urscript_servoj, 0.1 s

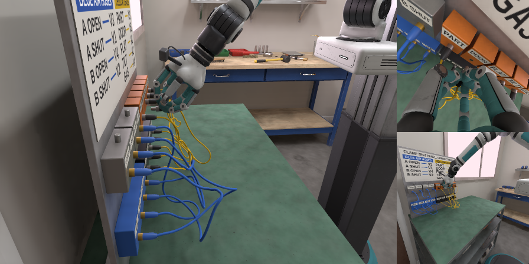R joints -33 49 82 129 -21 -1, 736 362 280, 61 6 -79, -14 -97 -19, 6, tips 0 -11 140, 7 -3 138, 5 7 139, -4 13 142, -11 -10 142. Torso joints 889. Base. Camera 638 1001 520, 1 -90 -45, -100 -1 1
servoj([-0.5842, 0.8593, 1.4310, 2.2488, -0.3751, -0.0101])
rq_move(246)
set_thumb([0.000, -0.011, 0.140])
set_index([0.007, -0.003, 0.138])
set_middle([0.005, 0.007, 0.139])
set_ring([-0.004, 0.013, 0.142])
set_little([-0.011, -0.010, 0.142])
set_torso([0.889])
set_base([0.000, 0.000, 0.0000])

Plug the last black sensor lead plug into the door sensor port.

servoj([-0.5754, 0.8855, 1.3743, 2.3375, -0.4011, -0.1017])
rq_move(255)
set_thumb([0.000, 0.000, 0.132])
set_index([-0.010, 0.003, 0.125])
set_middle([-0.006, -0.009, 0.124])
set_ring([0.007, -0.010, 0.123])
set_little([0.011, 0.004, 0.123])
set_base([0.000, 0.000, -0.0004])
